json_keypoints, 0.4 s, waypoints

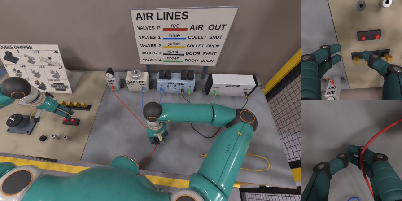R 306 -128 41, -14 -8 -99, -47 88 0, 0, tips 0 -4 144, 12 2 146, -12 2 146. L 348 321 164, 10 -1 -99, 16 99 1, 40, tips 0 29 145, 12 -28 147, -12 -28 146. Base. Camera 106 -171 732, 51 14 -85, 13 -99 -8
{"right": {"points": [322.7, -118.8, 159.2, 310.3, -137.0, 40.8, 300.9, -119.3, 40.8], "thumb": [0.0, -3.6, 144.4], "index": [11.5, 1.6, 146.2], "middle": [-11.5, 1.6, 146.3]}, "left": {"points": [336.2, 322.3, 283.2, 353.2, 350.4, 164.0, 343.4, 291.4, 163.7], "thumb": [0.0, 29.0, 145.2], "index": [11.5, -27.9, 146.6], "middle": [-11.5, -27.9, 146.5]}, "base": [0.0, 0.0, 0.000]}

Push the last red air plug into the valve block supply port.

{"right": {"points": [317.4, -132.1, 160.6, 306.2, -148.1, 41.8, 296.6, -130.6, 42.0], "thumb": [0.0, 6.6, 139.6], "index": [11.5, -6.8, 142.2], "middle": [-11.5, -6.8, 142.2]}, "left": {"points": [336.3, 321.9, 284.0, 353.0, 350.0, 164.7, 343.2, 291.1, 164.4], "thumb": [0.0, 29.1, 145.2], "index": [11.5, -28.4, 146.5], "middle": [-11.5, -27.6, 146.4]}, "base": [0.1, 0.2, 0.000]}
